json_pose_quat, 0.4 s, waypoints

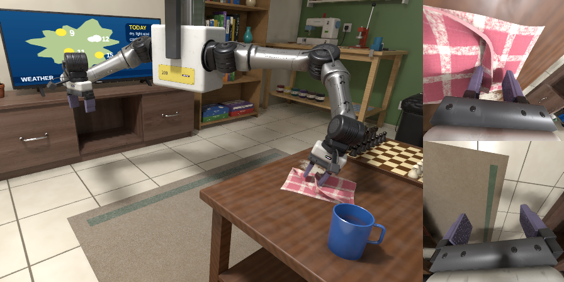R 438 -200 129, 0 0 -100, 0 -100 0, 94. L 259 692 27, 3 -32 -95, 9 -94 33, 39. Camera 1085 820 437, -79 -49 -37, -54 84 4
{"right": {"position": [0.438, -0.200, 0.129], "rotation": [0.000, 1.000, 0.000, 0.000], "gripper": 0.094}, "left": {"position": [0.259, 0.692, 0.027], "rotation": [0.165, 0.985, 0.047, 0.009], "gripper": 0.039}}

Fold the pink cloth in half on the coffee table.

{"right": {"rotation": [0.000, 1.000, 0.001, 0.000]}, "left": {"rotation": [0.166, 0.985, 0.047, 0.009], "gripper": 0.031}}
